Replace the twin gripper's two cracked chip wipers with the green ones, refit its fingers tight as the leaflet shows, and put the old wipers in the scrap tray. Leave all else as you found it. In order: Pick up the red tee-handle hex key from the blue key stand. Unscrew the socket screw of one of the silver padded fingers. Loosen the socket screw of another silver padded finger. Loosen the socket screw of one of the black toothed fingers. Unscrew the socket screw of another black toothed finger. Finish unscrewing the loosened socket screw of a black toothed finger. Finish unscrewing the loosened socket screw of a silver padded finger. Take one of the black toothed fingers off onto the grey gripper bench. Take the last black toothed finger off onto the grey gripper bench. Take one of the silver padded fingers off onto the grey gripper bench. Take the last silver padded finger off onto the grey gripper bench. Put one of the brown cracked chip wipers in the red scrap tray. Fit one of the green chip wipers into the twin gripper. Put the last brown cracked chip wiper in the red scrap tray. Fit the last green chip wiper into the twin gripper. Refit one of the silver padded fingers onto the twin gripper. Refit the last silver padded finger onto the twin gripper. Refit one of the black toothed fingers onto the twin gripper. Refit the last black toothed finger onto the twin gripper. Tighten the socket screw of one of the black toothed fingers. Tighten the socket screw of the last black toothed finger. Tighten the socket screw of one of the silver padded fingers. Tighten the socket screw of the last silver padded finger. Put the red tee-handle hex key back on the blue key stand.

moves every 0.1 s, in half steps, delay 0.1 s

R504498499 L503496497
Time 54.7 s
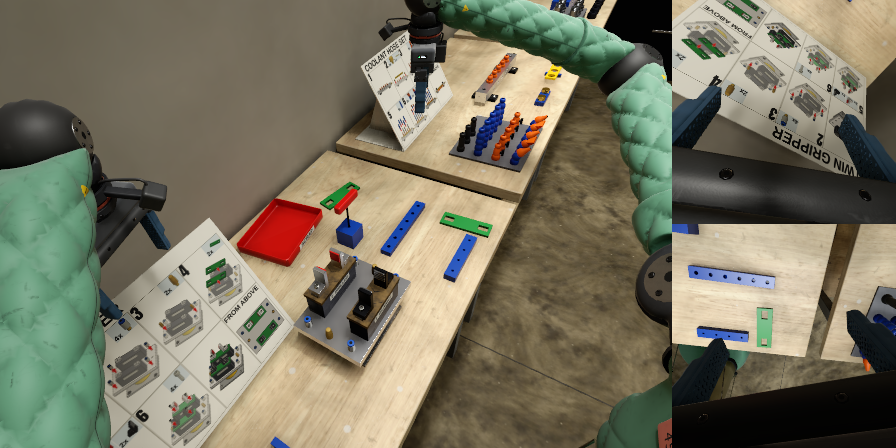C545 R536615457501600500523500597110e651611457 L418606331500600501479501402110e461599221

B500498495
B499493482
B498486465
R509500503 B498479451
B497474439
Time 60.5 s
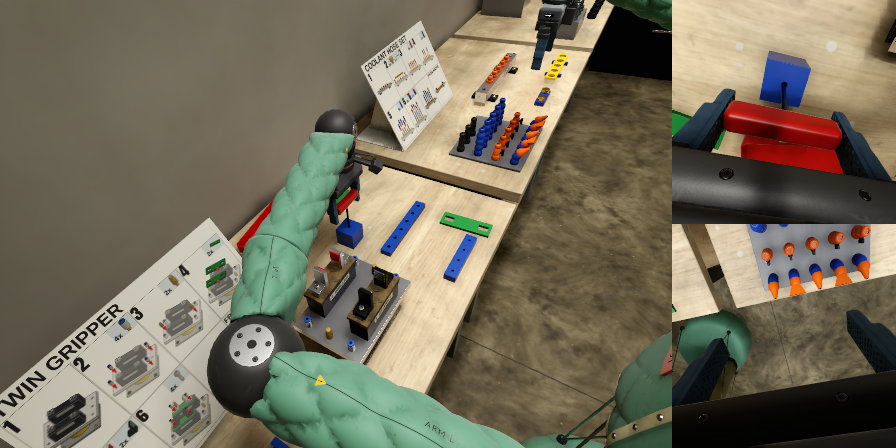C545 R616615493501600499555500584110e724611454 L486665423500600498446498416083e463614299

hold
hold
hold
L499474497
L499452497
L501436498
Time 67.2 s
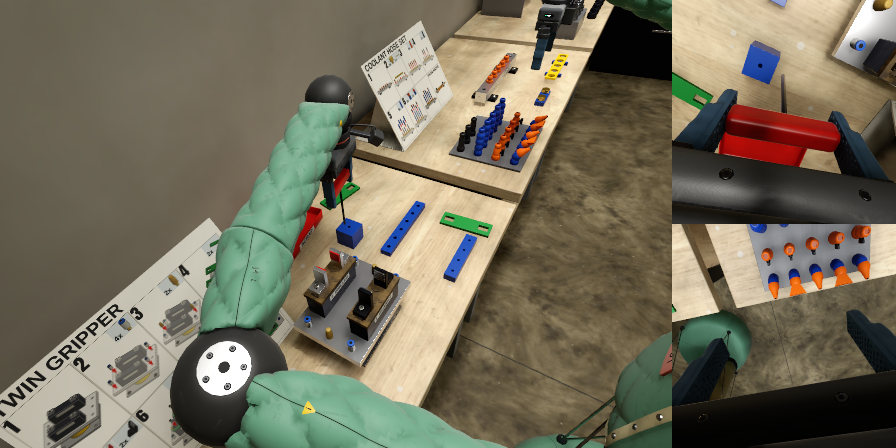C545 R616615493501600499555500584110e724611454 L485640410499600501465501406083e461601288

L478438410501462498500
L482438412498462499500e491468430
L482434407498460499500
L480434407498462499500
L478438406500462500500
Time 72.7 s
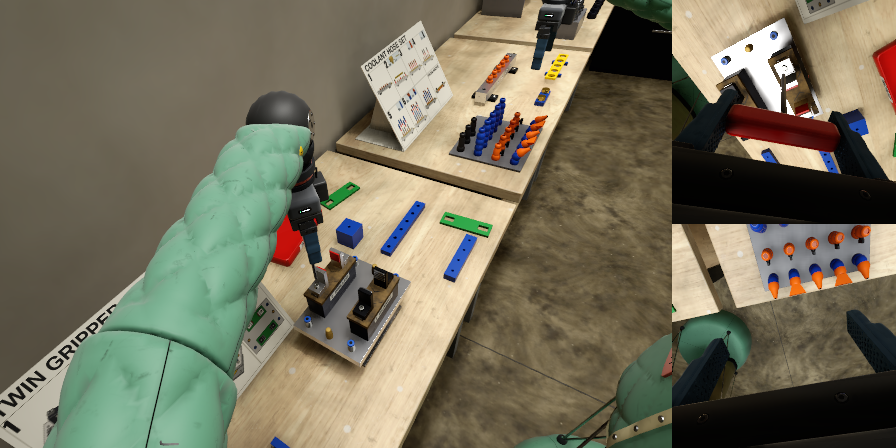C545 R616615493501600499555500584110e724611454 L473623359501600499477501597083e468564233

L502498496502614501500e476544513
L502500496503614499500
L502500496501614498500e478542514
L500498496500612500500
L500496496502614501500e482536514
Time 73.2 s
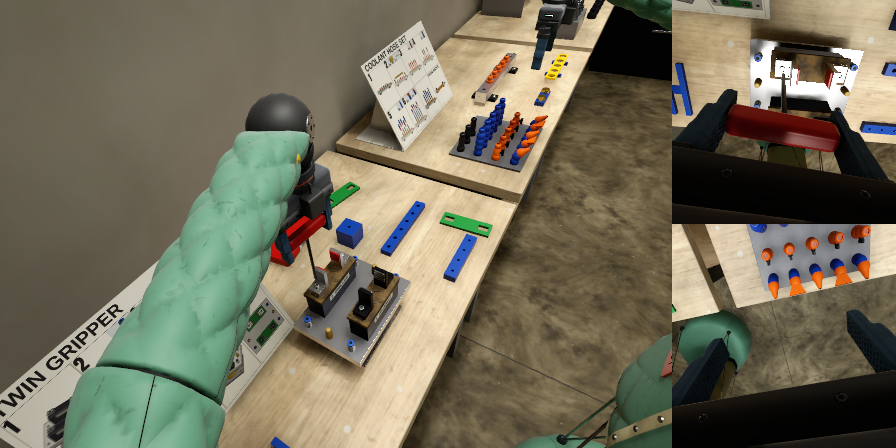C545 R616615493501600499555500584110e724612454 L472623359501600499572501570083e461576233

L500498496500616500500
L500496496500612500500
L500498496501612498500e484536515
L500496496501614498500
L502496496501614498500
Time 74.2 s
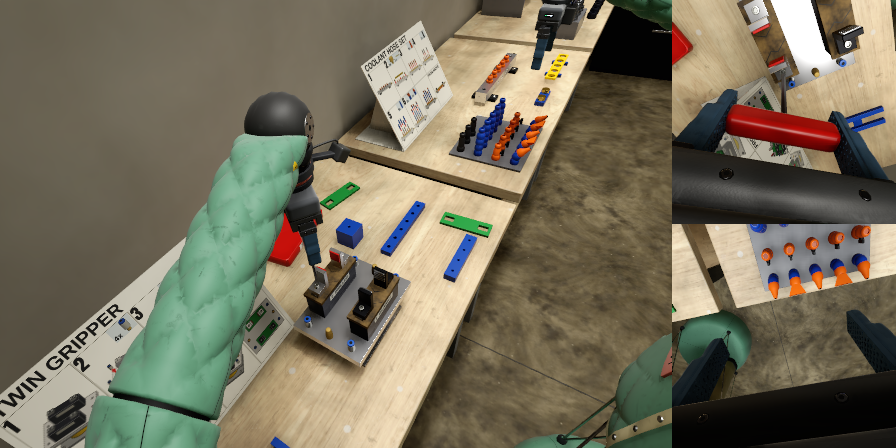C545 R616615493501600499555500584110e724612454 L472623359500600500526500403083e454593236

L501500498500614500500
L500498500502616501500
L500498500500616500500e492532523
L499496497500606500500
L500496496500566500500
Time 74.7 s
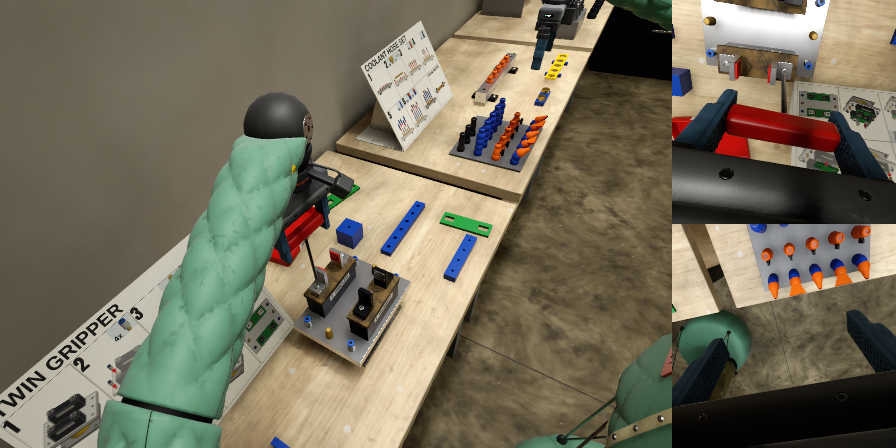C545 R616615493501600499555500584110e724612454 L472623359501600500430501428083e452601238

L500498496500526500500
hold
L501498498
L501498498500502500500e500498509
L501508498502510501500e503488499
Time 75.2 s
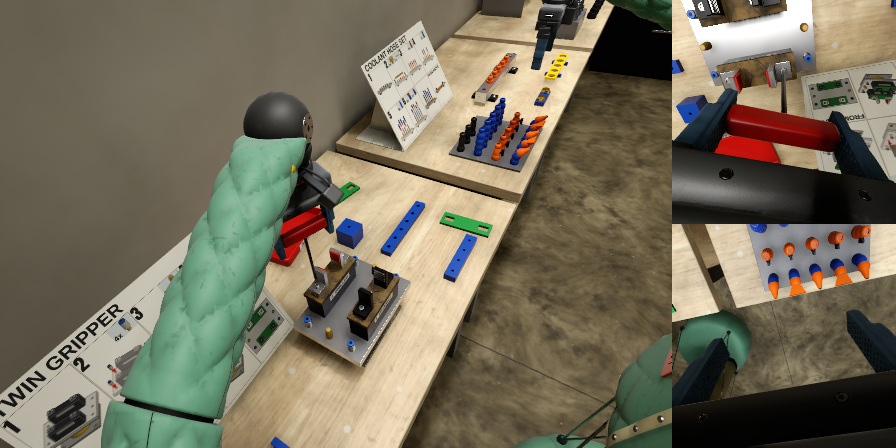C545 R616615493501600499555500584110e724612454 L472623359501600500417500444083e452603239

L499518497502518501500e504482495
L497518496502524501500e502494501
L498514499501524498500e498506508
L499510497501514498500e498510510
L501506498e498510510
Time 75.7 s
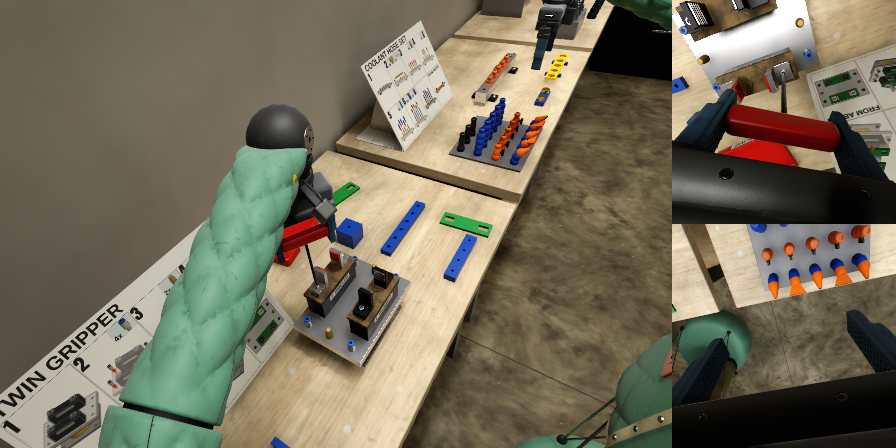C545 R616615493501600499555500584110e724612454 L472628359501600500409501459083e452601237

L502504496
L502504496
hold
L500500496
hold
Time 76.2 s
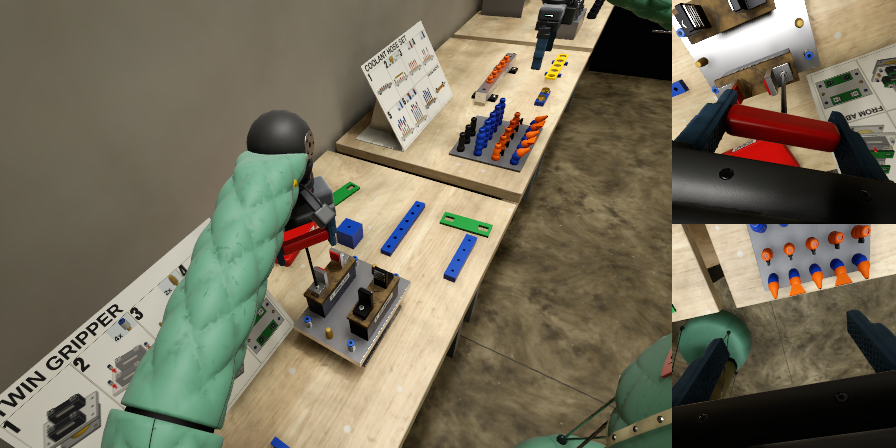C545 R616615493501600499555500584110e724612454 L472629359501600501409501459083e452602237

hold
L502498496499456502500
L502498496499410502500e504482506
L503498495500390500500
L503498495501390498500e506476501
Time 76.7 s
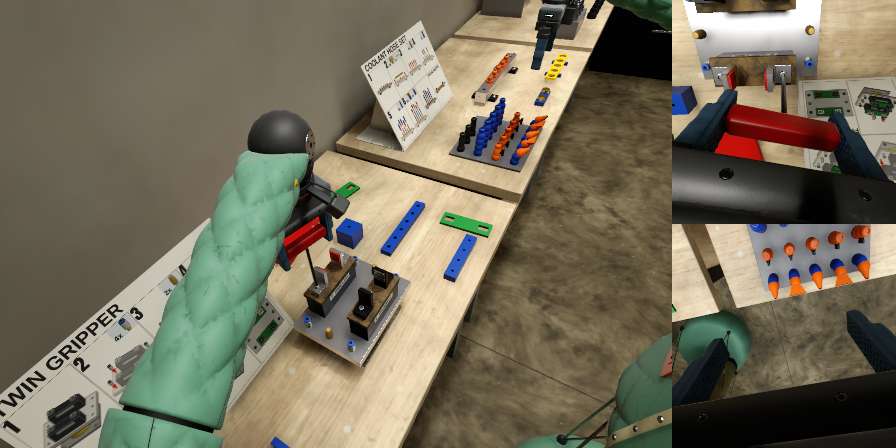C545 R616615493501600499555500584110e724612454 L472629359500600501433500426083e453600236

L502498496501390498500
L504498497501386498500
L504498497500388500500e507474503
L504498497501390498500
L504498497501390498500e509472504
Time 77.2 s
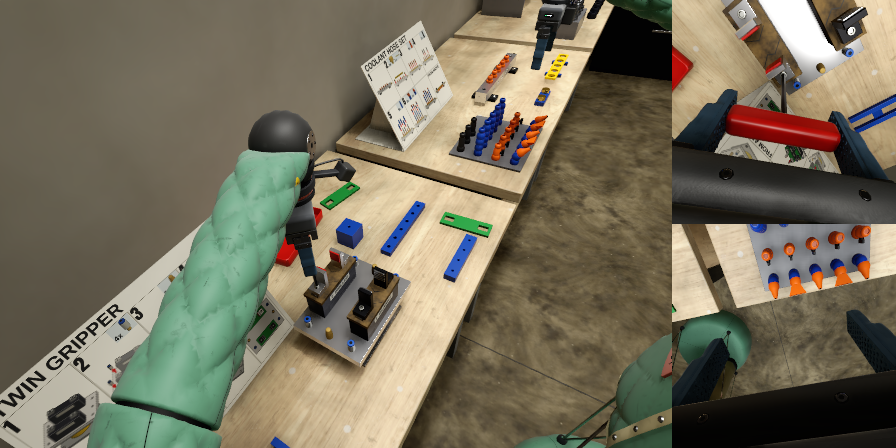C545 R616615493501600499555500584110e724612454 L472629359499600500527500404083e455593234

L504498497503388499500
L504496500503386499500
L503496499503390499500e511472505
L503496499503388499500
L503496499502388501500
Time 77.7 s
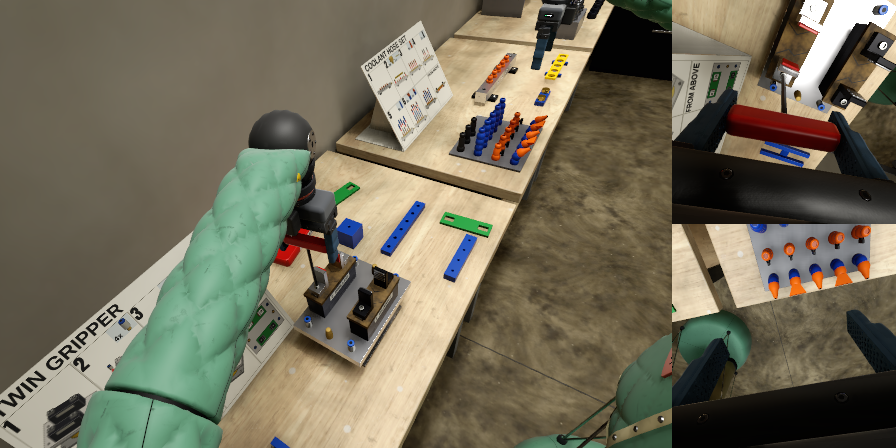C545 R616615493501600499555500584110e724612454 L472629359500600499596500473083e458585233

L503496499500388500500e514468509
L503498499500388500500
L503498499502390501500
L501498498502390501500e515466509
L501498498503390499500
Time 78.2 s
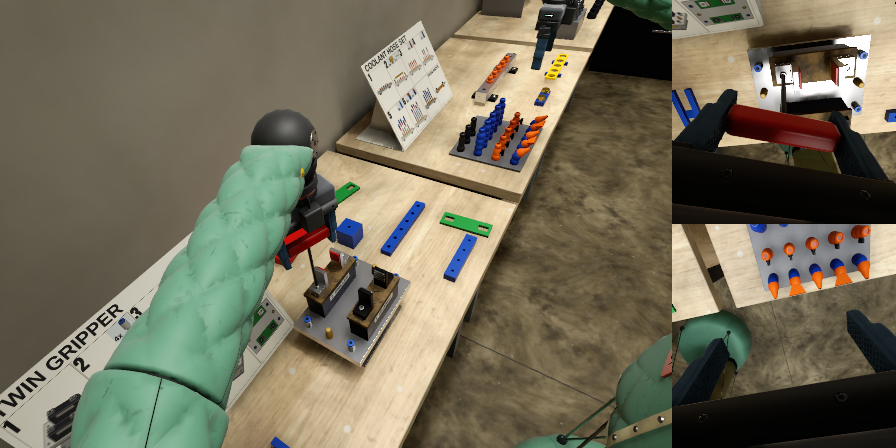C545 R616615493501600499555500584110e724612454 L472629359499600499574501567083e462576233

L501498498501386498500
L501498498500386500500e520462514
L501498498500388500500
L501498498500390500500e522460515
L499498497501390498500
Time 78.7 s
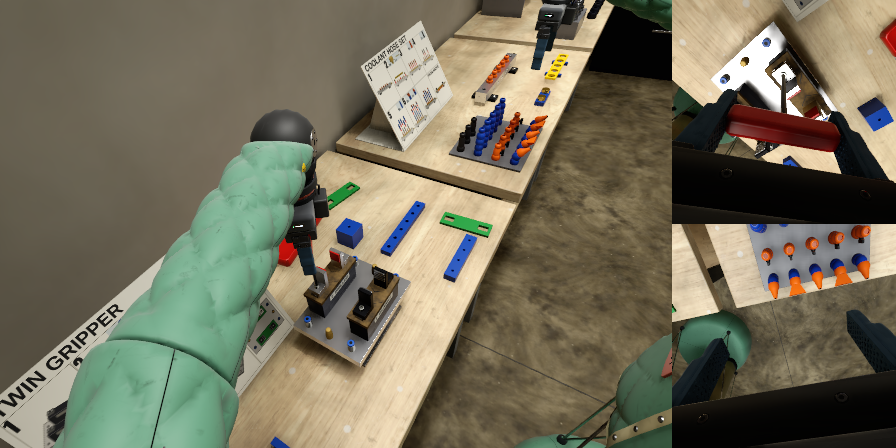C545 R616615493501600499555500584110e724612454 L472629359500600500480500598083e467565232

L499498497501388498500e525458518
L501498498500398500500
L501496498498442499500
L503490499500492500500
L503472499501524498500
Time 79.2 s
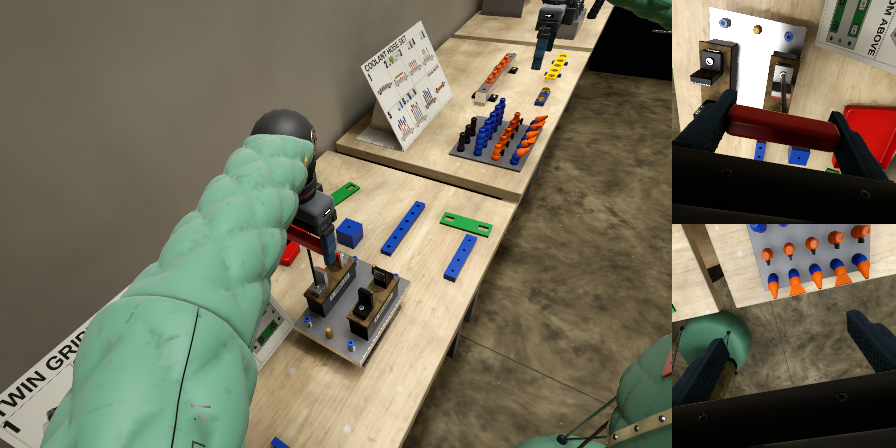C545 R616615493501600499555500584110e724612454 L472629359501600500418501557083e474555234

L503458499501534498500
L502468496501522498500
L502484496500516500500
L502494496500548500500
L502498496500588500500e476536509
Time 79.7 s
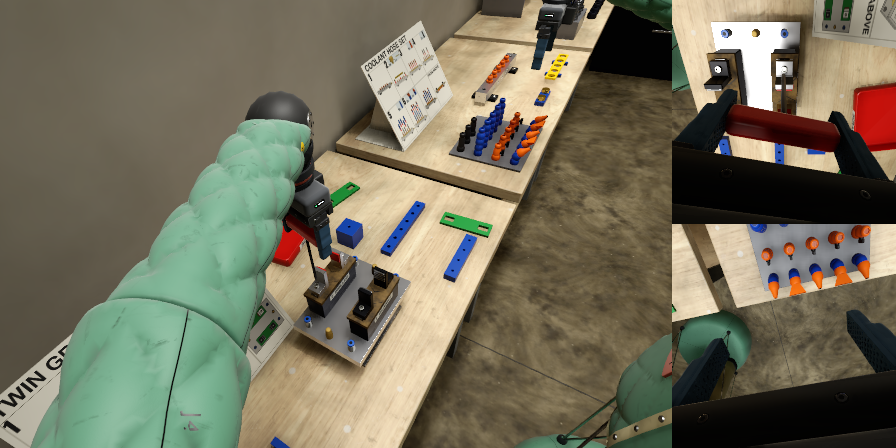C545 R616615493501600499555500584110e724612454 L473623359501600500433501574083e473556233

L501498494502610501500
L501498494502614501500
L501496494500614500500e473546511
L502496496500614500500
L502496496500616500500e476542513
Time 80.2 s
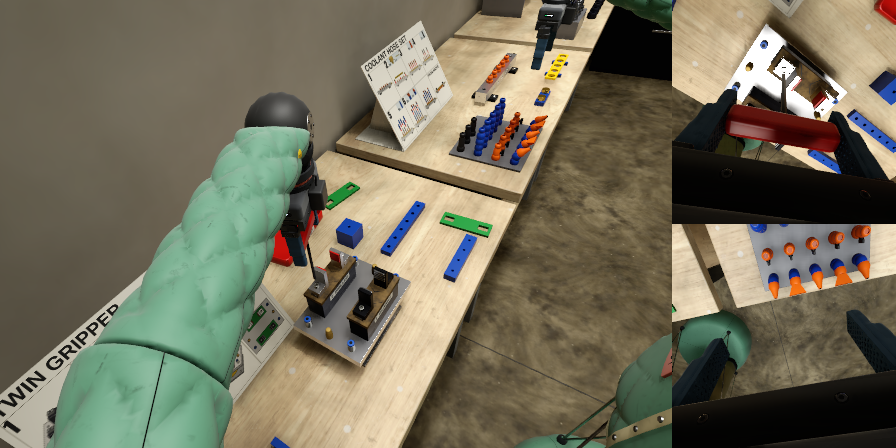C545 R616615493501600499555500584110e724611454 L472623359500600499526501597083e466567232

L502500496500612500500
L500498496502614501500e479540512
L501498494500616500500
L498496495500614500500
L500498496500616500500e482540516
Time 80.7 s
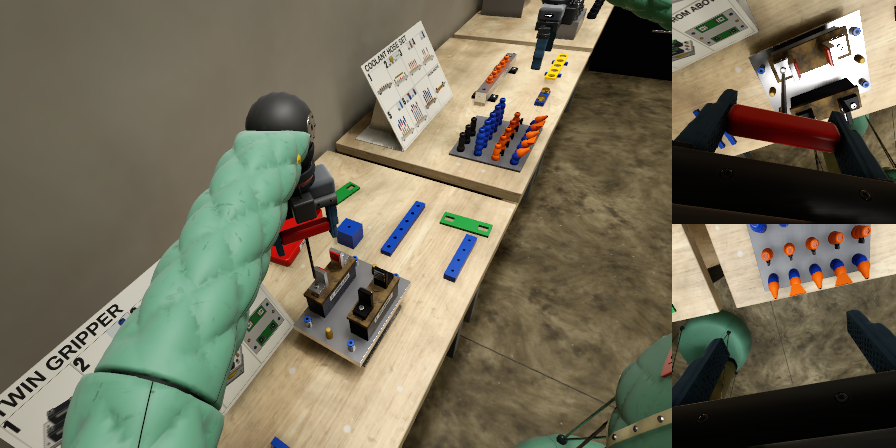C545 R616615493501600499555500584110e724612454 L472623359499600499596501527083e461577232

L499498497501612498500
L499498497500612500500e483536517
L499498497500614500500
L499498497500616500500e485536517
L499498497500616500500
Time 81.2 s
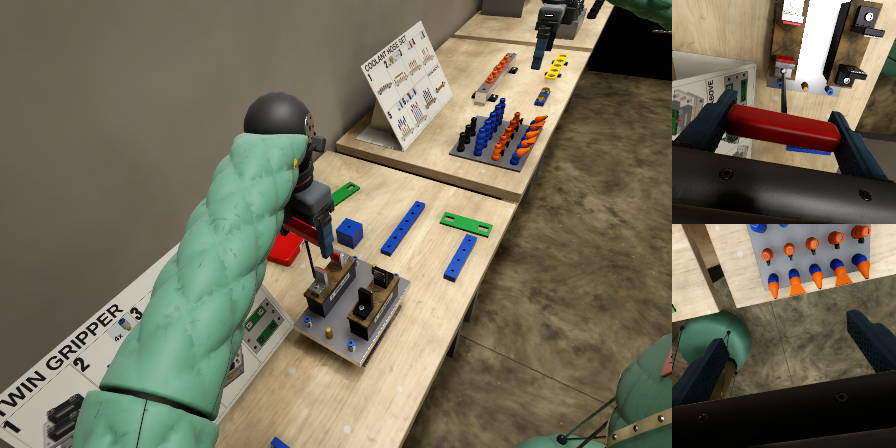C545 R616615493501600499555500584110e724612454 L472623359499600500573501431083e457586234

L499496497500614500500e490530517
L499498497500614500500
L502498496500614500500e489532519
L501500498500616500500
L501498498500614500500e491530520
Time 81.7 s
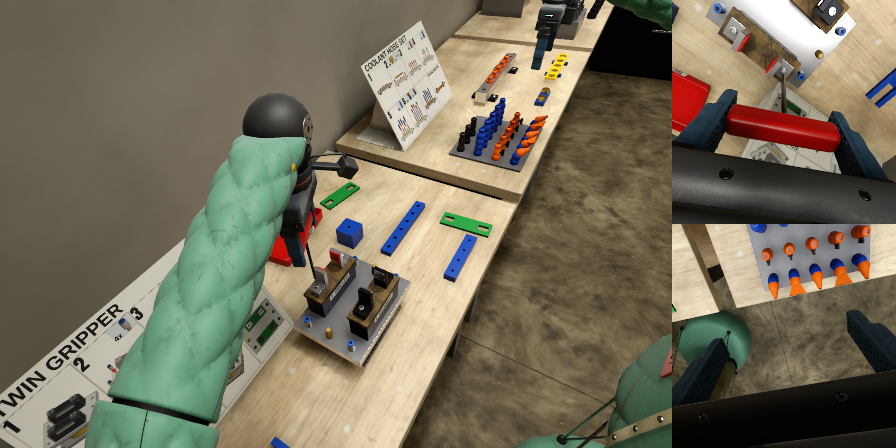C545 R616615493501600499555500584110e724612454 L472623359500600501478501402083e454594236

L502498501500616500500
L503498499500604500500e492526521
L501498498500568500500
hold
L502498496500504500500
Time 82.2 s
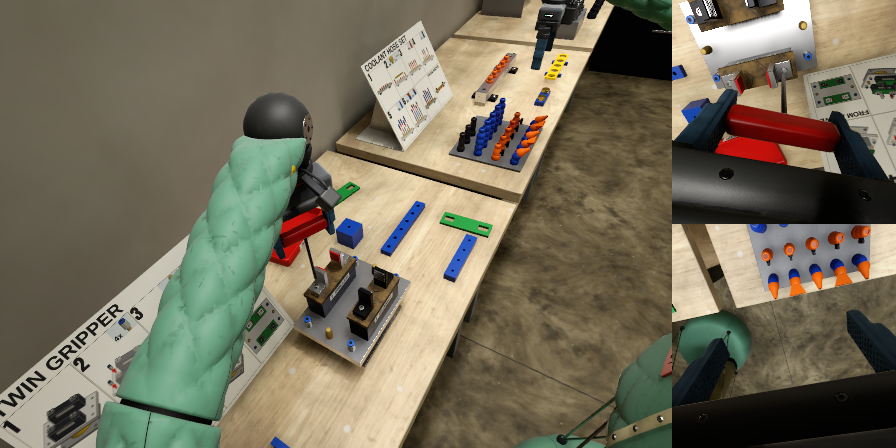C545 R616615493501600499555500584110e724612454 L472623359501600501413501450083e452601238

hold
L501498498500502500500
L499508497500510500500
L499516497502520501500
L497518496502524501500
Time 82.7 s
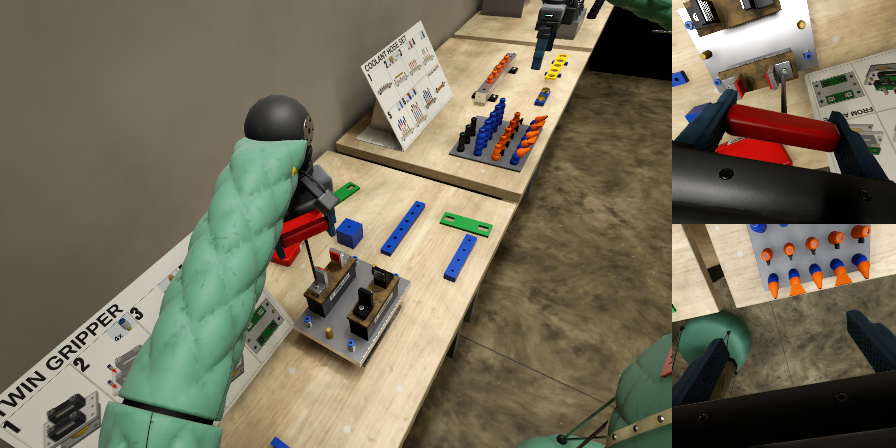C545 R616615493501600499555500584110e724612454 L472625359501600500411501455083e452601238

L500514496500522500500
L502510496500514500500
L504506497
L502504496
L500504496
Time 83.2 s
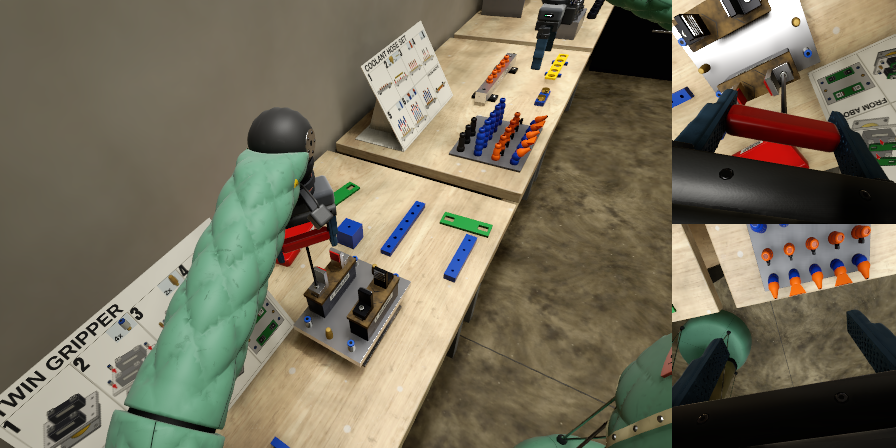C545 R616615493501600499555500584110e724612454 L472628359500600501406501467083e451605238

hold
hold
L502498496
hold
L502498496498492499500
L502498496498454499500e502488505
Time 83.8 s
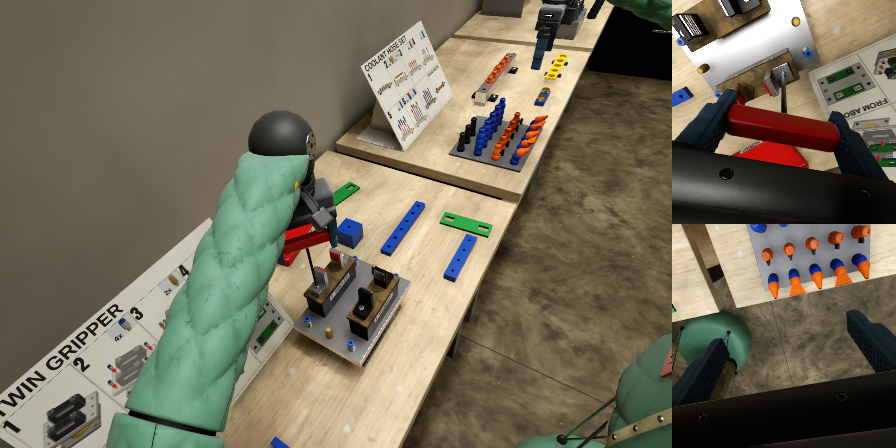C545 R616615493501600499555500584110e724612454 L472629359500600501406501466083e451605237

L502498496498414499500
L503498495500392500500
L503498495501386498500e506476501
L502498496501386498500
L502498496499386497500
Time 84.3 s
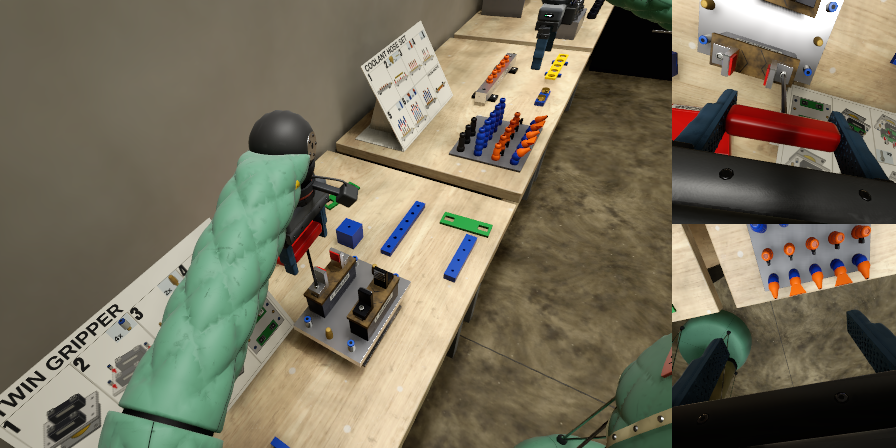C545 R616615493501600499555500584110e724612454 L472629359499600501461501408083e452600236

L504498497501386498500e506478505
L504498497501386498500
L504498497501386498500e507474503
L504496497501386498500
L504496497500388500500
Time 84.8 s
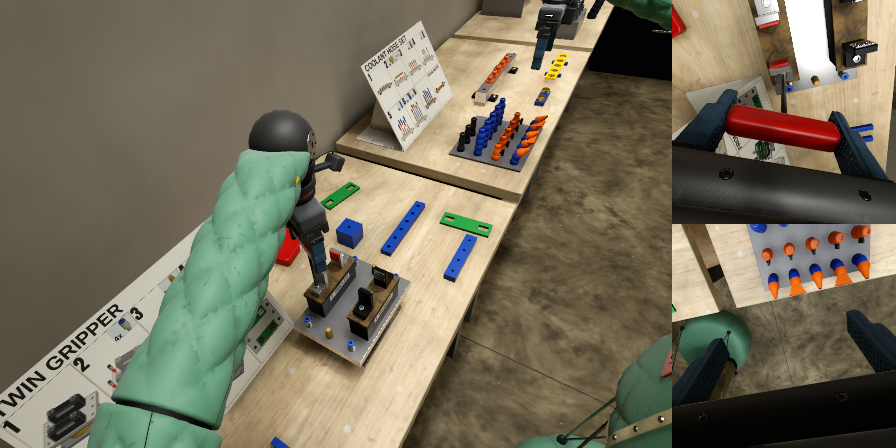C545 R616615493501600499555500584110e724612454 L472629359499600500559500419083e455593234

L504496497502386501500e510472502
L501496498503386499500
L501496498503386499500e512470503
L501498498500388500500
L502498501500388500500
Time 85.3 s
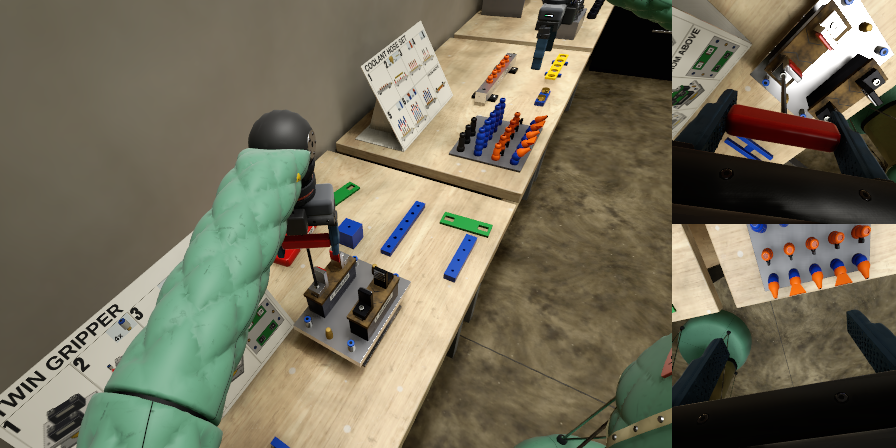C545 R616615493501600499555500584110e724612454 L472629359500600500600500510083e458585233

L502498501500388500500e513468510
L501498498502388501500
L501498498502386501500
L501496498502386501500e516466508
L501496498500386500500
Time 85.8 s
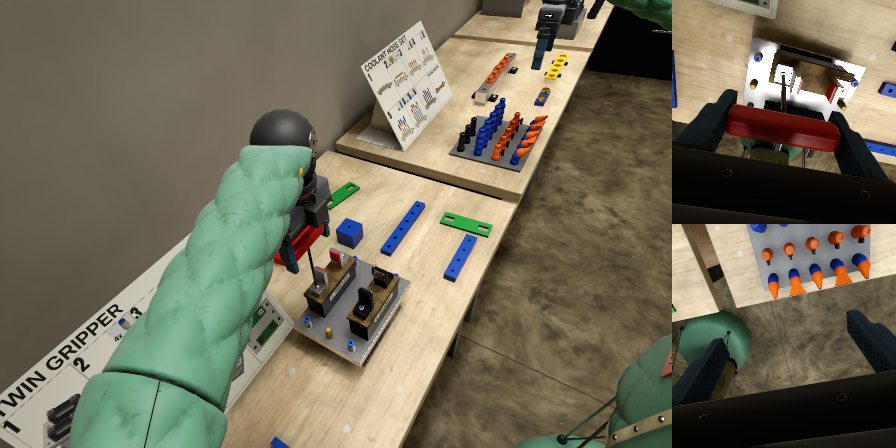C545 R616615493501600499555500584110e724612454 L472629359500600499543501590083e461576232

L502498496500388500500e518462508
L501496498500386500500
L501496498500386500500
L501496498500386500500e524458516
L502496496501396498500
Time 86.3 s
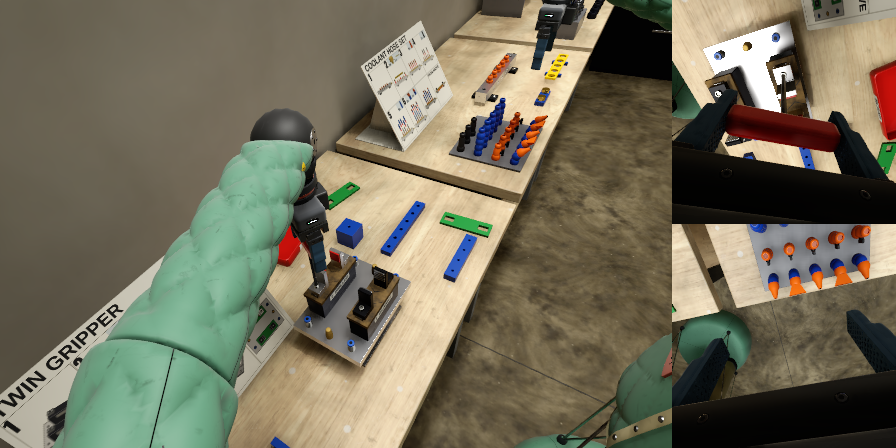C545 R616615493501600499555500584110e724612454 L472629359500600500445500583083e467565232

L502492496501440498500
L501486498500492500500
L501470498498524499500
L502460496501540498500
L503468495500570500500e488520507
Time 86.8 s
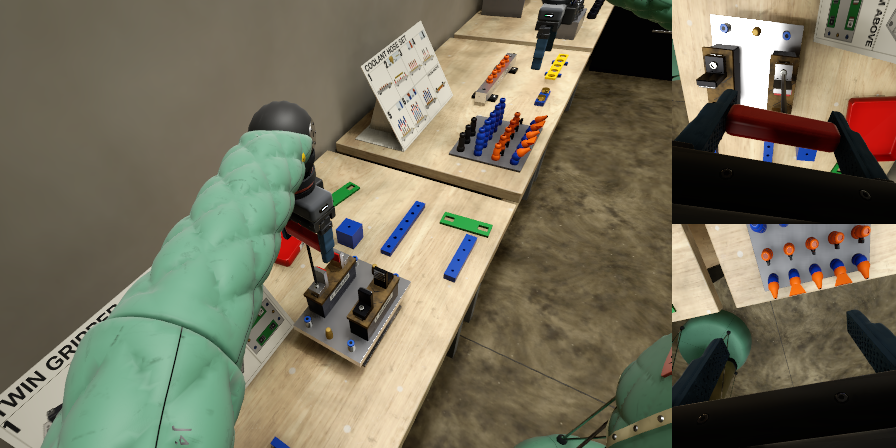C545 R616615493501600499555500584110e724612454 L472625359501600499425501567083e470560233

L503486495500598500500e480534510
L502498496500612500500e473544511
L500500496500612500500
L500498496500614500500
L502496496500612500500e478540514
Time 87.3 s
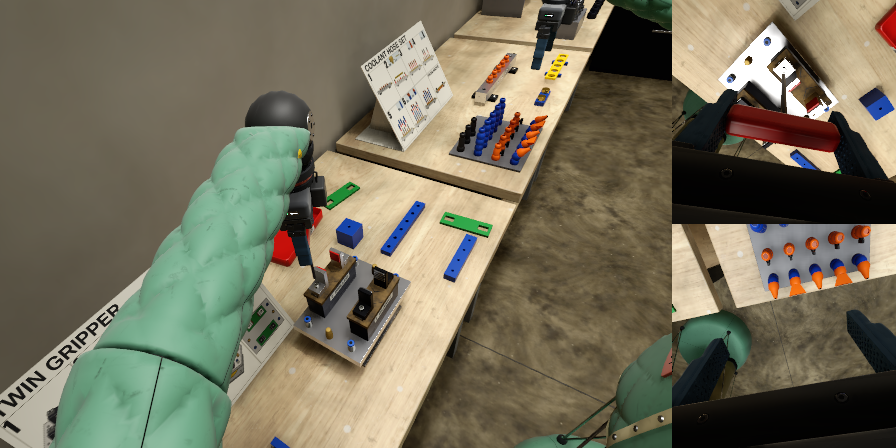C545 R616615493501600499555500584110e724611454 L472623358500600499507501600083e465568232

L504496497502612501500
L504496497500612500500
L500500496500614500500e480540515
L497500496500616500500
L500498496500614500500
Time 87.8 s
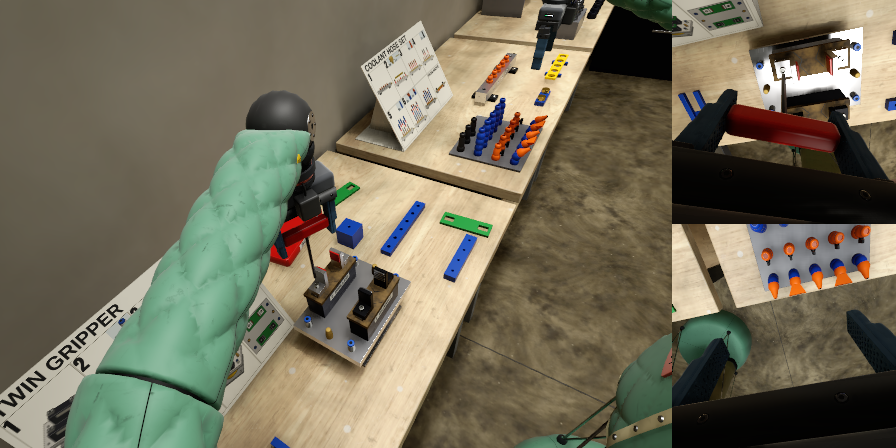C545 R616615493501600499555500584110e724612454 L472623359499600499589501546083e460578233

L500498496500614500500e484538515
L500498496500612500500
L500498496500612500500e486534516
L499498497500614500500
L499498497500614500500e488532516
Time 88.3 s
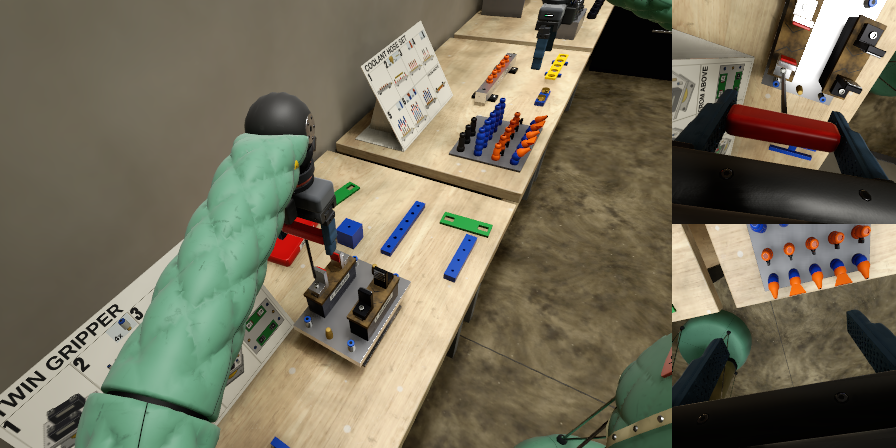C545 R616615493501600499555500584110e724612454 L472623359499600500584501446083e457587234

L499498497500614500500
L499496497500612500500
L501498498500614500500e489532519
L501498498500612500500
L501496498500612500500
